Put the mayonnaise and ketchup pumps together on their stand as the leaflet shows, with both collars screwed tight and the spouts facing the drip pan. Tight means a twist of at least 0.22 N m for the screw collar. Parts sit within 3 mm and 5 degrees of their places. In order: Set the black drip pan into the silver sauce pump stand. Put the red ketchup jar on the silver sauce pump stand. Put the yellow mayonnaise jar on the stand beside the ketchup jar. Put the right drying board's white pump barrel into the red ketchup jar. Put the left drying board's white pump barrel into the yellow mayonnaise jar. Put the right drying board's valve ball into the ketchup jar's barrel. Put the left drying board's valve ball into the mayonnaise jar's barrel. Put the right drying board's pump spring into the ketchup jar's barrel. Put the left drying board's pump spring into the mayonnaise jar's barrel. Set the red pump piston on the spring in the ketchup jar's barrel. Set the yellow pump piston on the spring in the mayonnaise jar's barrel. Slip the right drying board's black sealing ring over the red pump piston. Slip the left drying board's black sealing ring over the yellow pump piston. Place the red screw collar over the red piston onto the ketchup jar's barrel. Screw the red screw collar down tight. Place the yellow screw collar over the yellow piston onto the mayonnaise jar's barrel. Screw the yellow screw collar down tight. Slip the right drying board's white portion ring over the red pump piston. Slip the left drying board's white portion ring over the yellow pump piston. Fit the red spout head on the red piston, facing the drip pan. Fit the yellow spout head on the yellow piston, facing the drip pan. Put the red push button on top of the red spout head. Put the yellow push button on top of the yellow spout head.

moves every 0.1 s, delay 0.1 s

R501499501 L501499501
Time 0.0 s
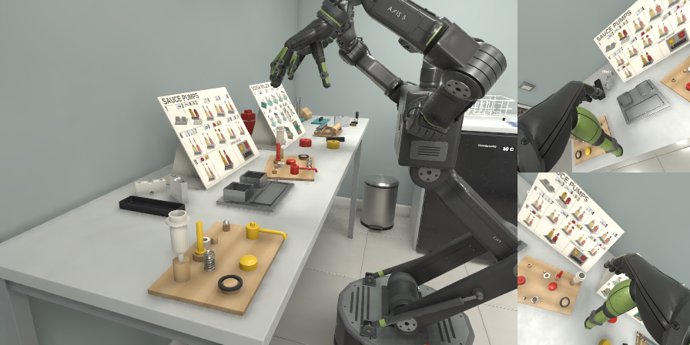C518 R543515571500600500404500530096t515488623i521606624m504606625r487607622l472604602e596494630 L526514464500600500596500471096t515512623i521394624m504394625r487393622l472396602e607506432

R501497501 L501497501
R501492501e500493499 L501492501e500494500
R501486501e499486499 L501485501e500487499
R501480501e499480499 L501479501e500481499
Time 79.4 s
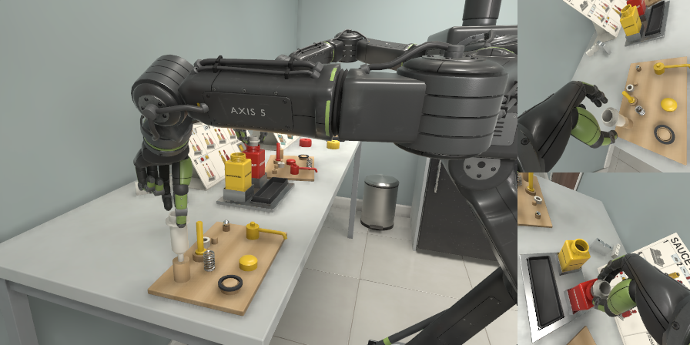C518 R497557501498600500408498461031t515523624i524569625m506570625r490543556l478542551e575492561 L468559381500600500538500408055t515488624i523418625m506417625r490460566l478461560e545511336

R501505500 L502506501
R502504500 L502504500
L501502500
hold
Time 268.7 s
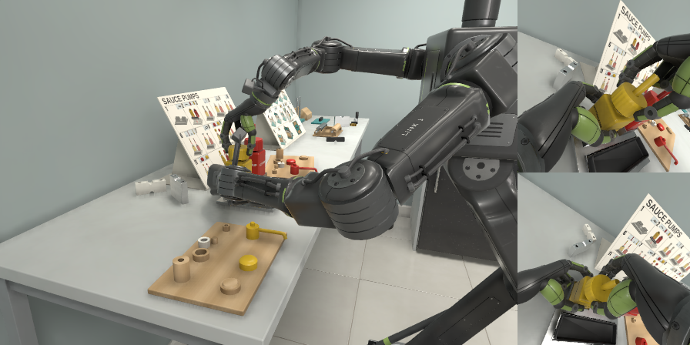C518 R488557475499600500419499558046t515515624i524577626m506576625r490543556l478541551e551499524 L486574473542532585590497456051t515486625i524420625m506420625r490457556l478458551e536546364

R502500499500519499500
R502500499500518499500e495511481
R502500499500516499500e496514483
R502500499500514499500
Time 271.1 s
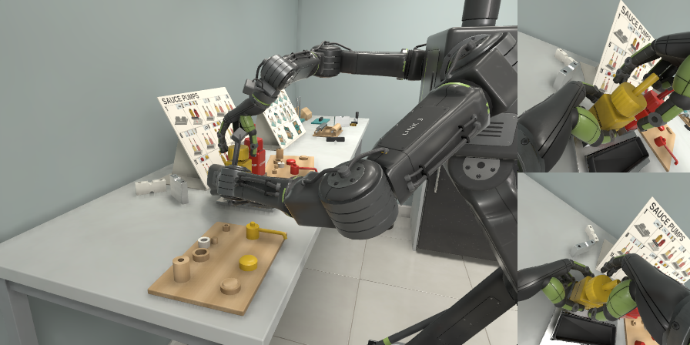C518 R487557475500600500407500538073t515502625i524591626m506591625r490540565l478539557e553501532 L486574473543533584590496456051t515486625i523420625m506420626r490457556l478458551e536546364

R502499500500466500500e510504523
R501498500499466500500l501500501e510505522 Li499510499m501512498
R502500501499466500500e510507520
R501498501499466501500e509504516
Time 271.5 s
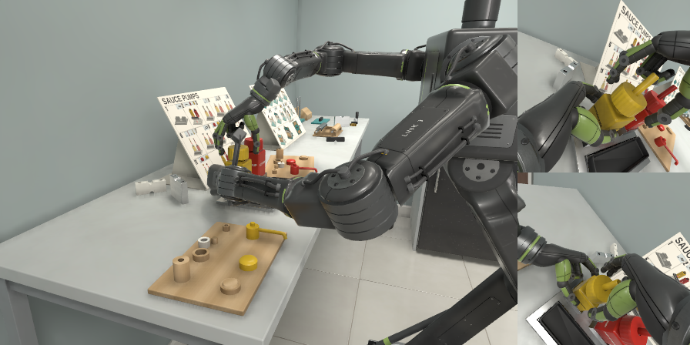C518 R487557475500600500401500488073t515502625i524591626m506591625r490540566l479539559e558502541 L487574473543533584590496456051t515486625i523420625m507420626r490457556l478458551e536546364

R501501501500466500500l500500501
R501499501500466500500
R501498501499466500500
R501500502499466500500
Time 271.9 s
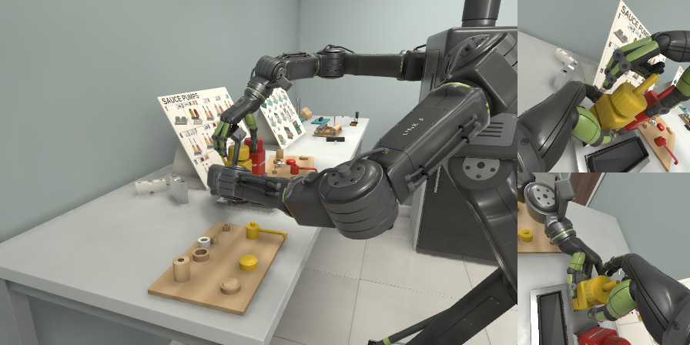C518 R487557475500600500419500441073t515502625i524591626m506591625r490540566l479539560e559506544 L486574473543533584590496456051t515486625i523420625m507420626r490457556l478458551e536546364

R501499501500466501500
R502499500500466501500
R502499500500465500500
R502499500500465500500
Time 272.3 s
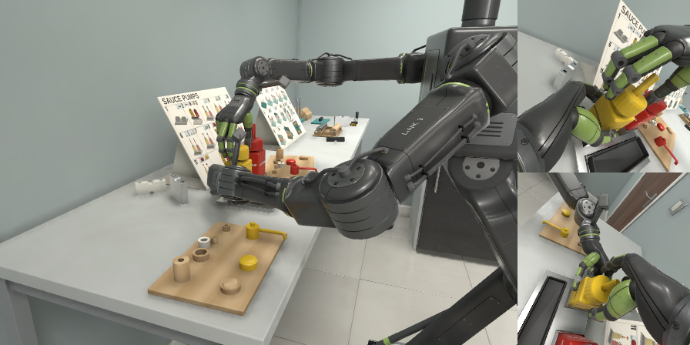C518 R487557475500600500457500410073t515502625i524591626m506591625r490540566l479539560e557512539 L486574473543533584590496456051t515486625i523420625m507420626r490457556l478458551e536546364

R502499500500466501500
R502499500500470501500
R503499500500476500500t500504500i500497500m500497500
R502499500501482500500
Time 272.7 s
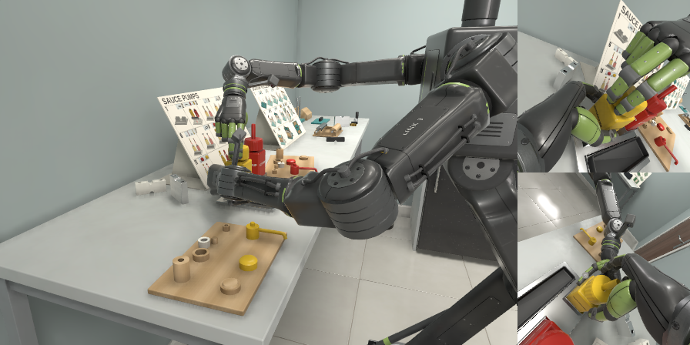C518 R487557475500600499503499400073t515502625i524591626m506591625r490540566l479539560e552513527 L486574473543533584590496456051t515486625i523420625m507420626r490457556l478458551e536546364

R501498501501487500500t500504500m500495500
R501498501501493500500t500504500i500497500m500495500
R501499502t500504500 Lt502479496
R501500502i500497500
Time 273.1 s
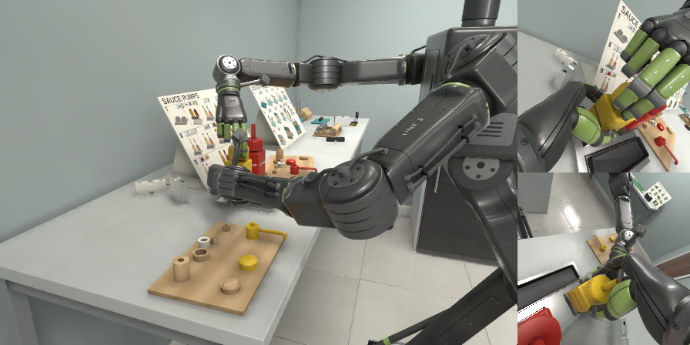C518 R487557475501600500519500402064t515507625i524587626m506585625r490540566l479539560e550512520 L486574473543532584590496456051t515486625i523420625m507420626r490457556l478458551e536546364

R501499501500500501500t500499500i500502500
R502499500t500504500i500499500m500497500l500500499
Ri500497500m500495500l500499500
Rt500511500i500490500m500488500l500499500
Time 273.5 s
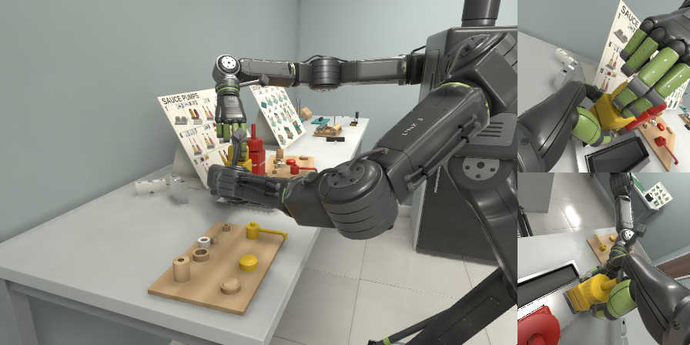C518 R487557475500600500519500402059t515510625i524586626m506583625r490540566l479539559e550512521 L486574473543533584590496456051t515486624i523420625m507420626r490457556l478458551e536546364

Rt500511500i500490500m500488500l501500500
Rt500510500i500489500m500495500
Rt500502499i500500499m500498499l500501500
Rt501509498i499498499m500496498r500500498l500501498
Rt501515497i499496498m500493497r500500497l500500497
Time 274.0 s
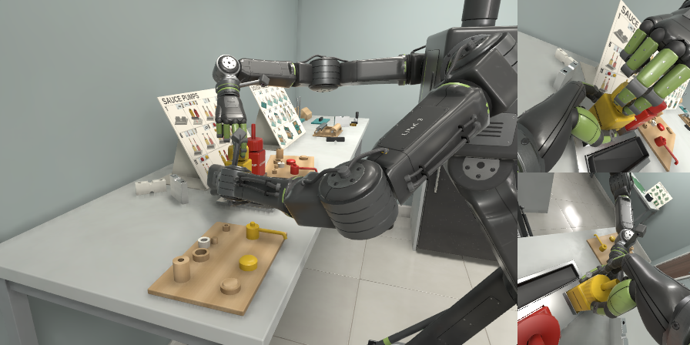C518 R487557475500600500519500402049t515514625i524579626m506577626r490540566l479539559e550512521 L486574473543532584590496456051t515486624i523420625m507419626r490457556l478458551e536546364

Rt501516498i499494499m500492498l501500497
Rt501517498i500492499m500490498r500500497l501500498
Rr500500497l501500498
Rl500500498
Rr500500497l500500498
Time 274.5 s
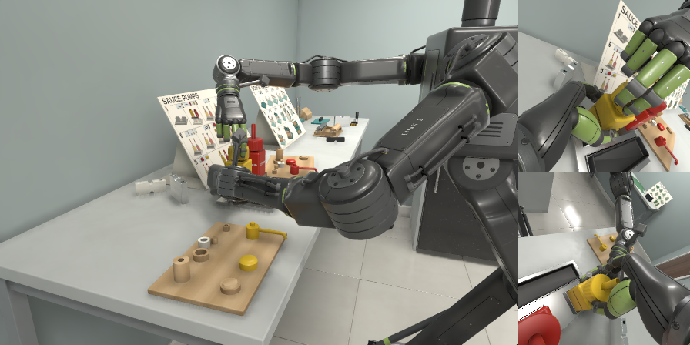C518 R487557475500600500519500402047t515516624i524578625m506576625r490540562l479540556e550512521 L486574473543533584590497456051t515486624i523420625m507420626r490457556l478458551e536546364

hold
Rr500501497l500501498
R503499501500502500500
R503499501500505500500e501498506
R502499501499509500500r500501498l500501498
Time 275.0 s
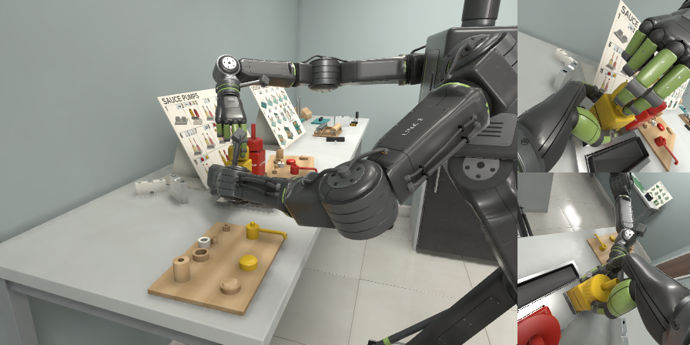C518 R487557475500600500518500402046t515516624i524578625m506576625r490541558l479540553e550512521 L486574473542532584590496456051t515486624i523420625m507420626r490457556l478458551e536546364

R502499501499512500500
R502499501500515500500
R502499501500518500500r499502499
R502499501500519500500
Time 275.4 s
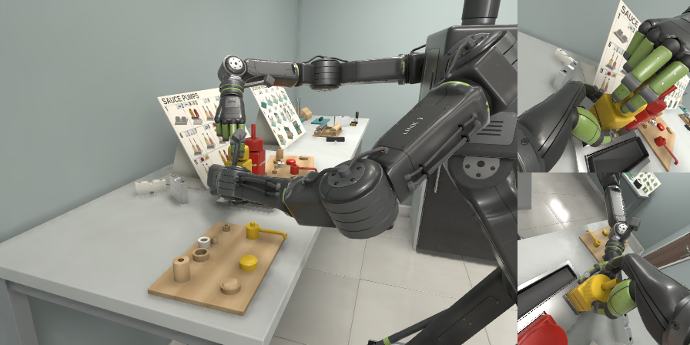C518 R487557475500600500498500400046t514516624i524578625m506576625r490541556l478541551e553513531 L486574473543532584590496456051t515486624i523420625m507419626r490457556l478458551e536546364

R502499501499519500500
R503499501499519500500e506497517
R503499501500518500500
R502498501500518500500
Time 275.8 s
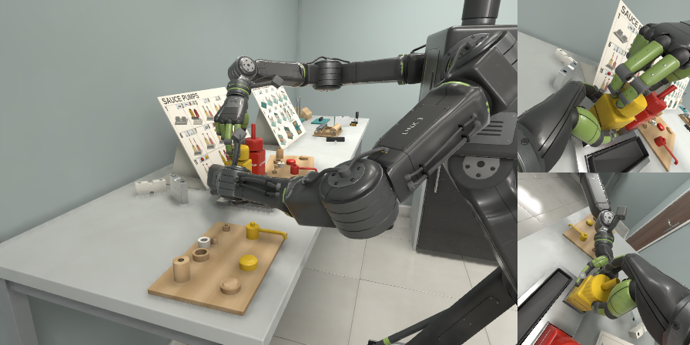C518 R487557475500600500470500405046t514516624i524578625m506576625r490543556l478541551e556512538 L486574473543532584590497456051t515486624i524420625m507419626r490457556l478458551e536547364

R502498501500519500500t504516497i499493499
R502498501500519500500
R502498500500519501500
R502499500500519501500
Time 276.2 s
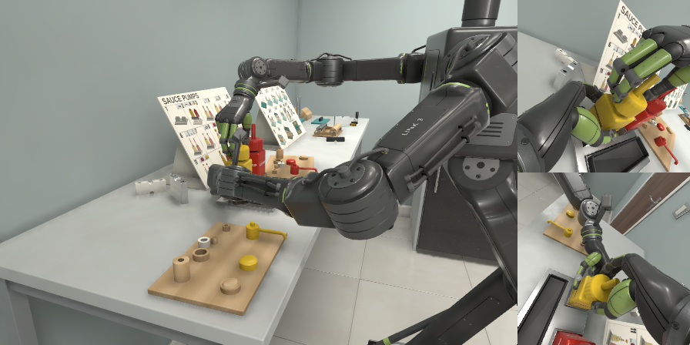C518 R487557475500600500445500417046t515516624i524578625m506576625r490543556l478541551e559509543 L487574473543533584590497456051t515486624i524420625m507420626r490457556l478458551e536546364

R502498500500519500500
R502498500500518500500e501488502
R502498500500519500500
R502498501500519500500
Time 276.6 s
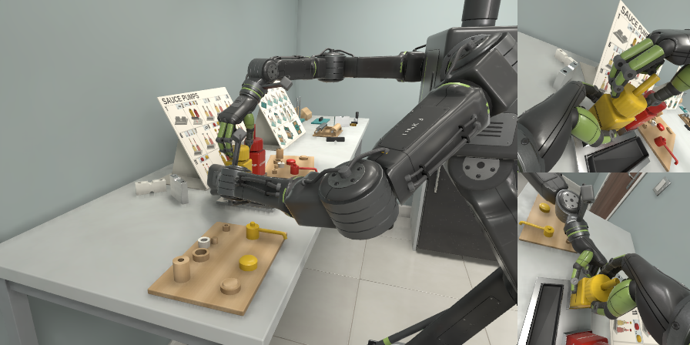C518 R487557475499600500424499435046t515516624i524578625m506576625r490543556l478541551e560504545 L487574473542533584590497456051t515486624i524420625m507420626r490457556l478458551e536546364

R502499500500519500500
R502499500500519500500
R502498500500519500500
R502498500500519499500e496494493
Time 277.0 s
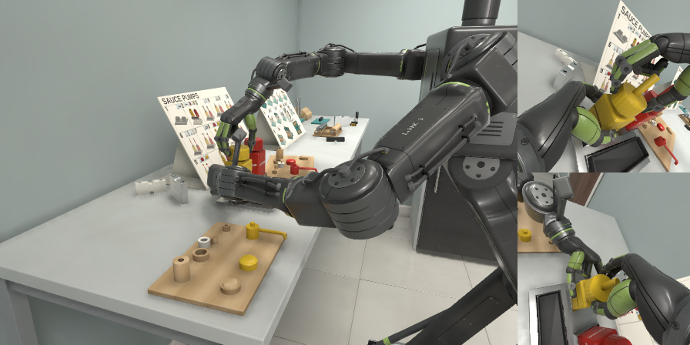C518 R487557475499600499409499459046t515516624i524578625m506576625r490543556l478541551e559502544 L487574473542532585590497456051t515486624i524420625m507420626r490457556l478458551e536546364

R503499500500519499500e495493491
R503499500501519500500
R503499500501519500500
R502498499500519499500
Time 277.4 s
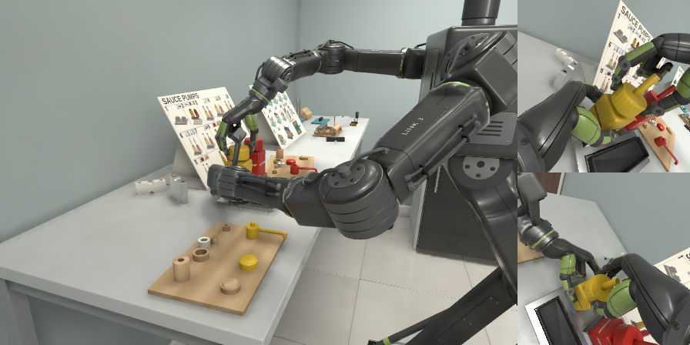C518 R487557476499600500401499485046t515516624i524578625m506576625r490543556l478541551e558500541 L487574473542532585590497456051t515486624i524420625m507420626r490457556l478458551e536546364

R502499499500519499500
R502499499501519500500
R503499499501519500500 Lt503479496m498512497
R503499499500519499500e493497484
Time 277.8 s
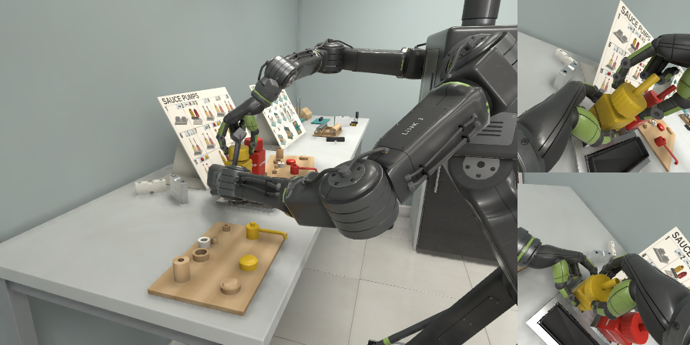C518 R488557476499600500401499513046t515516624i524578625m506576625r490543556l478541551e555499536 L486574473542533585590497456051t515486624i524420625m507420626r490457556l478458551e536546364

R502499499500518499500e493497483
R502499499500518499500e493499482
R503499499500519499500
R503499499500519499500
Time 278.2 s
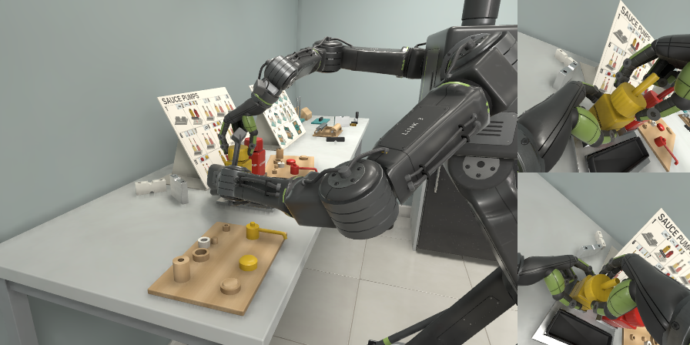C518 R488557475499600500408499540046t515516624i524578625m506576625r490543556l478541551e553498529 L486574473542532585590497456051t515486624i523420625m506420626r490457556l478458551e536547364

R502499499500519499500
R502499499500519499500
R503499499500519499500
R503499499500519499500
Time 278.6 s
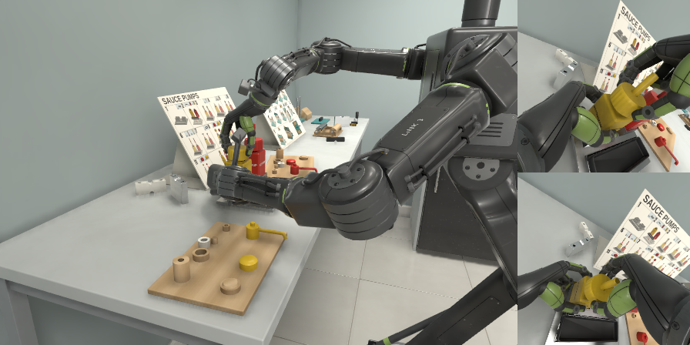C518 R488557475499600500423499564046t516516624i524578625m506576625r490543556l478541551e550500522 L486574473542532585590497456051t515486624i523420625m506420626r490457556l478458551e536547364

R503499499500518499500
R503499499500516500500e496511484
R503499499500514500500e497511486
R503499499500510499500
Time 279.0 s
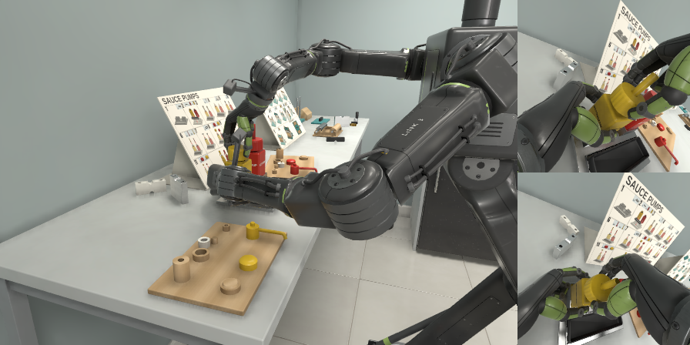C518 R488557475499600500439499579046t516516624i524578625m506576625r490543556l478541551e549502517 L486574473542532585590497456051t515486624i523420625m506420626r490457556l478458551e536546364

R503499499500507499500
R503499499500504499500
hold
hold
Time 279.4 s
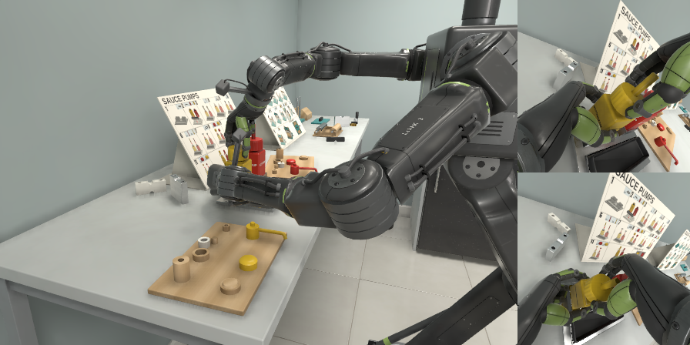C518 R488557475499600501449499586046t516516624i524578625m506576625r490543556l478541551e548503514 L486574473542532585590497456051t516486624i523420625m506420626r490457556l478458551e536546364

R502499500t500512499i499494500m500492498
R501499500t500504500i500498500m500497500
R501498500t500499500i500501500m500501500 Lt501479496m500512497
R501498499499499500500t500497500i500503500m500503500
R501499500499495500500t500495500i500505500m500505500
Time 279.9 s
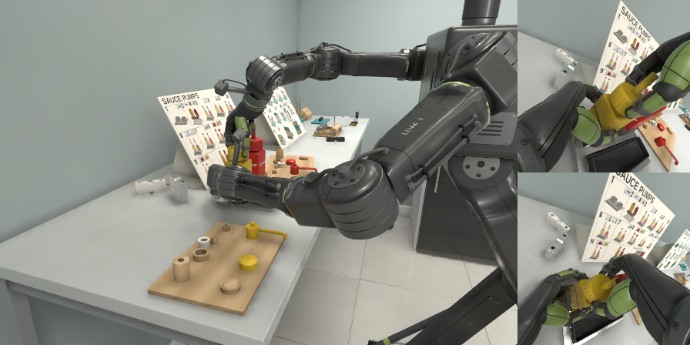C518 R488557475500600501449499586048t516515624i524579625m506577626r490543556l478541551e548503514 L486574473542532585590497456051t516486624i523420625m506420626r490457556l478458551e536546364

R501499501500490500500t500487500i500514500m500515500r500498504l500500503
R501499501500485500500t499489500i500511500m500515499r500499504l500499503
R501498501500479500500t499493500i500506500m500509499r500498507l501498506
R501498501500473500500i499499500m500501500l500499504
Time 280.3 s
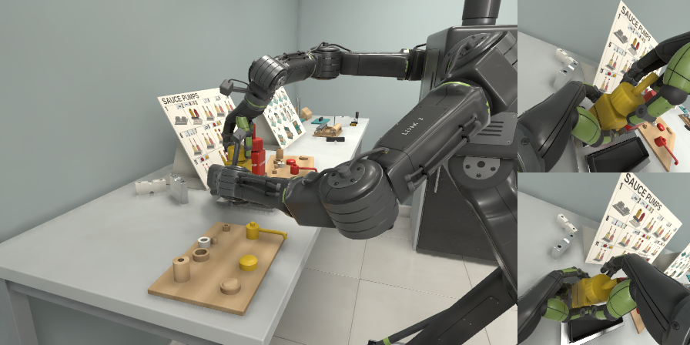C518 R487557475500600500434500575074t515503625i524592625m506592625r490542559l478541554e549503519 L486574473542532585590497456051t515486624i523420625m506420626r490457556l478458551e536546364

R502499501500468500500r500500504l500500503e508496529
R502499501500466500500r500500502l500500502e509497529
R502499501499466500500r500500502e510499528
R501499501499466500500
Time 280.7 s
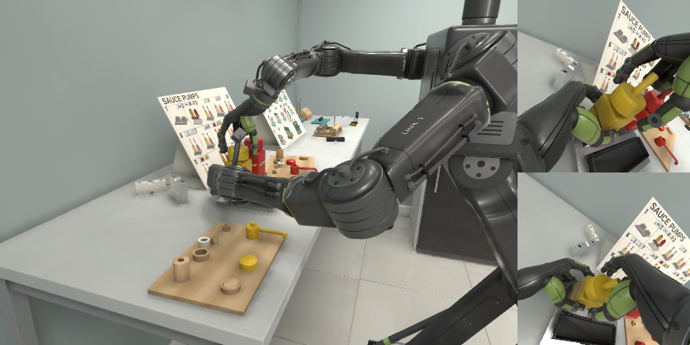C518 R488557475500600501407500537073t515503625i523591626m506591626r490541564l478540558e553501532 L486574473542532585590497456051t515486624i523420625m506420626r490457556l478458551e536547364

R501498501499466500500r500500502l501500501
R501497500499466500500
R502499501500467501500e509504518
R502499501500467501500l500499501e508503515
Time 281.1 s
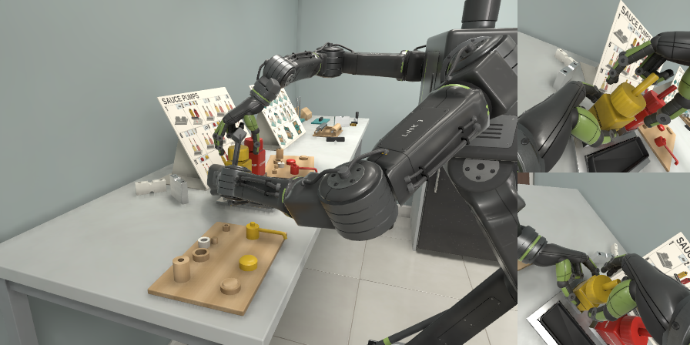C518 R487557475500600500401500488073t515503625i523591626m506591626r490541566l479540559e558503541 L486574473542533585590497456051t515486624i523420625m506420626r490457556l478458551e536547364

R502499501500466500500
R501499501499466500500
R501500501499466500500
R501499501500465500500
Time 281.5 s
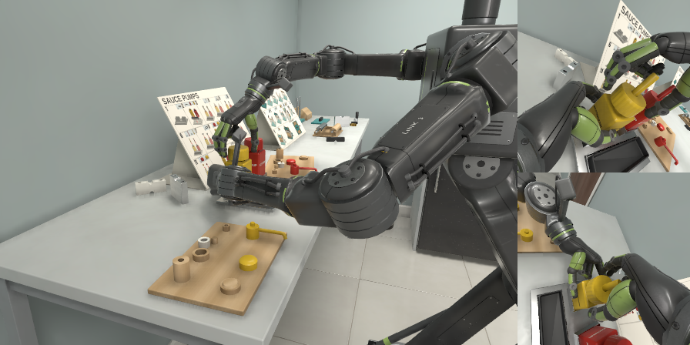C518 R487557475500600500419500442073t515503625i523591626m506591626r490541566l479539560e560506544 L486574473542532585590496456051t515486624i523420625m506420626r490457556l478458551e536546364

R501499501500465500500
R502500500500466500500
R502500500500466501500
R502499500500465501500
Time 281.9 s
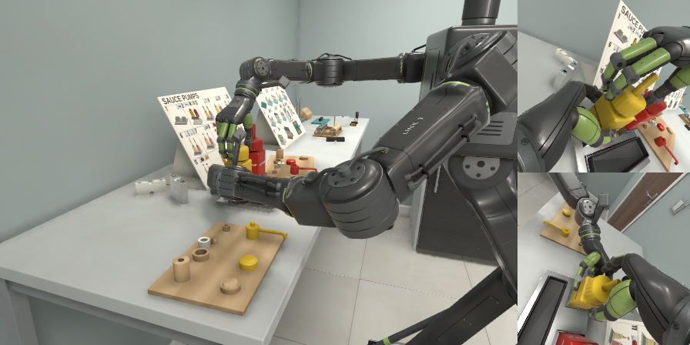C518 R487557475501600500457500410073t515503625i523591626m506591626r490541566l479539560e557512539 L486574473542533584590496456051t515486624i523420625m506420626r490457556l478458551e536546364

R502498500500466500500
R502498500500470500500
R502499500500476500500t500503500i500497500m500496500
R502499500500482501500t500504500i500498500m500498499r500500499l500500499
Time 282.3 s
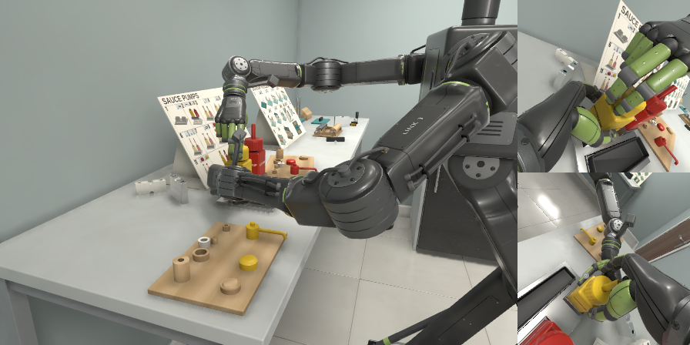C518 R487557475501600499503499400073t515503625i523591626m506591626r490541566l479539560e552513526 L486574473542532584590496456051t515486624i523420625m506420626r490457556l478458551e536546364

R502499501500487501500i500496500m500496500r500499500l500501500
R501499502501493500500t500504500i500496500m500495500
Rt500504500i500496500
R501499501t500502500i500499500m500499500l501500500
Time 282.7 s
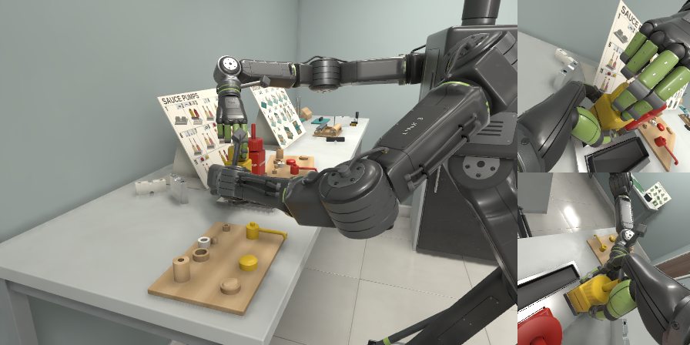C518 R487557475500600500519500402063t515507625i523586626m506586626r490540566l478539560e550512521 L486574473542533585590497456051t515486624i523420625m506420626r490457556l478458551e536546364

Rt500508500i500496500m500497499r500501498l501500498
Rt500509500i500490500m501489500r500501500l500499500 Lt500479496i500510499
Rt500511500i500489500m501488500
Rt500498500i500489500m500488500r500500501l500500501
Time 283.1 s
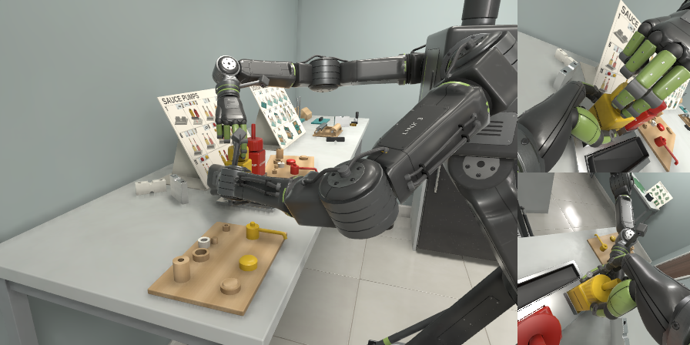C518 R487557475500600500519500402050t515514625i523579626m506579625r490540566l479539559e550512520 L486574473542532585590497456051t515486624i523420625m506420626r490457556l478458551e536546364

Rt500504499i500500499m500501499
Rt501511498i500499499m500500498r500500497l501501498
Rt501520497i500498499m500499498
R502498501t501516498i499495500m500495499r500500497l501500497
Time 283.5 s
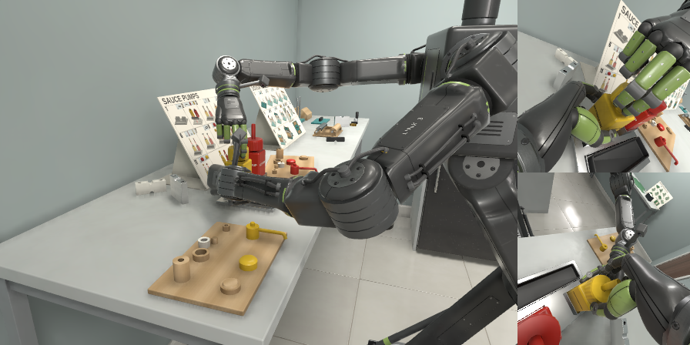C518 R487558475500600500519500402049t515514624i524578625m507578625r490540566l479539559e550512520 L486574473543532585590496456051t515486624i524420625m506420626r490457556l478458551e536546364

Rt500516498i499491499m499492499r500500497l501500498
Ri499490499m499491499l500500498
Rr500500497l500500498
Rm500492498r500500497l500500498
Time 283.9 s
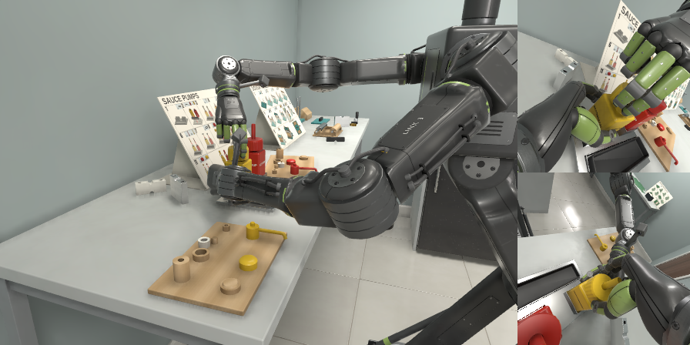C518 R487557475500600500519500402047t515516624i524578625m506578625r490540561l479540555e550512520 L486574473542532585590496456051t515486624i524420625m506420626r490457556l478458551e536546364

R502498500500501500500
R502498501500504500500r500501497l500501498
R503498501499507501500
R503498501499510501500e504500516
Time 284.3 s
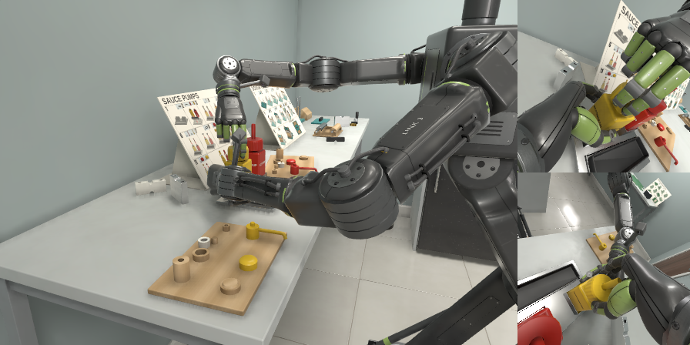C518 R487557475500600500513500401047t514516624i524578625m506578625r490541558l478540553e551513523 L486574473543532585590496456051t515486624i524420625m506420626r490457556l478458551e536546364

R502498501500513500500t502516497i499492499r500501498l500501498e505499516
R501498501500516500500
R502499501500518500500
R502498501499518500500r500501499
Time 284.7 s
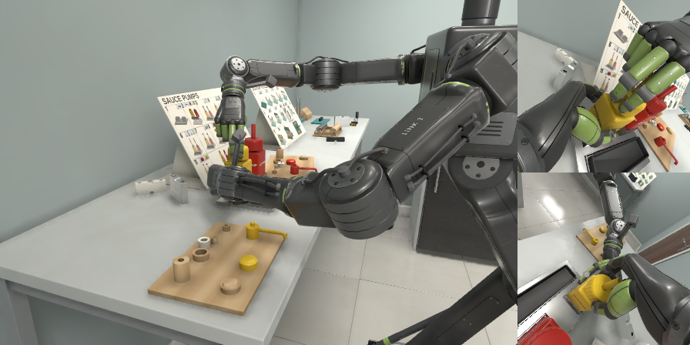C518 R487557475500600500494500400047t515516624i524578625m506578625r490542556l478541551e553513529 L486574473543532584590496456051t515485624i524420625m507419626r490457556l478458551e536546364

R502499501499518500500
R502499501500518501500
R502499500500518501500
R502499500500518500500e506493512
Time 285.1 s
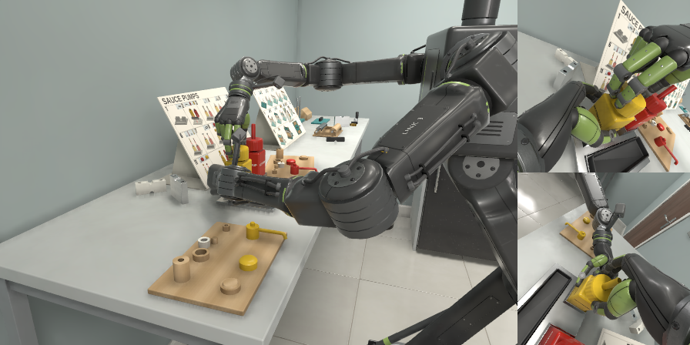C518 R487558475500600500465500406047t515516624i524578625m506577625r490543556l478541551e557513539 L486574473543532584590496456051t515486624i524420625m506419626r490457556l478458551e536546364

R502499501500519500500
R502499501500519500500
R502499501500518500500
R502499501500518500500 Lt502480497
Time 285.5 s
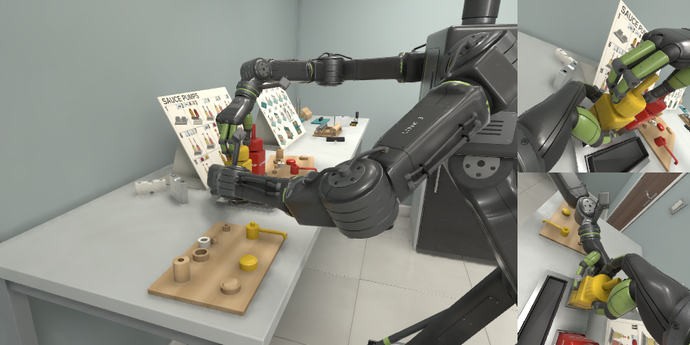C518 R487558475500600500441500419047t515516624i524578625m506578625r490543556l478541551e559509543 L486574473543532584590496456051t515485624i524420625m506419626r490457556l478458551e536546364

R502499501500518500500
R502499501500518500500e501489503
R502498501500519500500
R503498500500519500500
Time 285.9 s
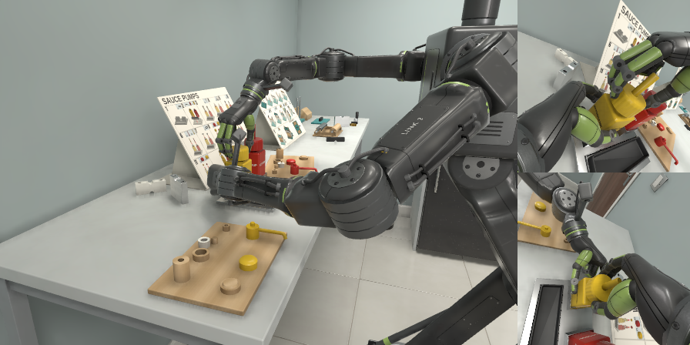C518 R487558475499600500421499438047t515516624i524578625m506578625r490543556l478541551e560505545 L486574473543532584590496456051t515486624i524420625m507420626r490457556l478458551e536547364

R502498500500519500500
R502498501500518500500
R502498501500518500500t503516498
R502498500500519499500
